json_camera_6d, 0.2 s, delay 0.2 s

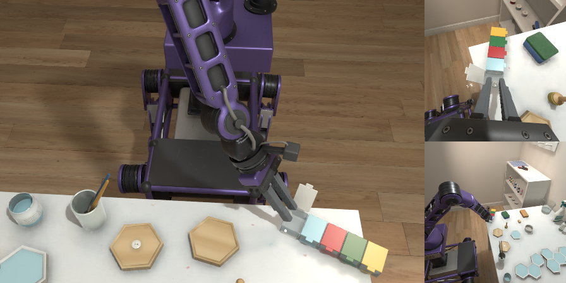R 148 133 785, 52 71 48, -47 71 -53, 17. Camera 763, 0 -61 -80
{"arm": {"position": [0.148, 0.133, 0.785], "rotation": [0.717, -0.052, -0.695, -0.466, 0.705, -0.534], "gripper": 0.017}}

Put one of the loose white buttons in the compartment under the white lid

{"arm": {"position": [0.155, 0.138, 0.788], "rotation": [0.715, -0.050, -0.697, -0.470, 0.704, -0.533], "gripper": 0.011}}
